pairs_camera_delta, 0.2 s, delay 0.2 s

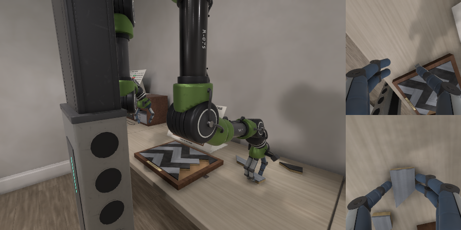R 364 263 715, -1 98 20, -87 9 -48, 48, tips 0 -33 145, 12 33 146, -12 32 147. L -187 38 1070, -2 98 21, 100 1 8, 52, tips 0 35 145, 12 -34 146, -12 -34 146. Base. Camera 1235, -1 -98 -21

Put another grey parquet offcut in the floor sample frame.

R: position x=+0 y=+0 z=+0 grip=-19 thumb thumb_x=+0 thumb_y=+8 thumb_z=-1 index index_x=+0 index_y=-6 index_z=+0 middle middle_x=+0 middle_y=-7 middle_z=-1 | L: grip=+1 thumb thumb_x=+0 thumb_y=-1 thumb_z=+0 index index_x=+0 index_y=+0 index_z=+0 middle middle_x=+0 middle_y=+0 middle_z=+0 | base forward=+0 left=+0 turn_left=+0.0
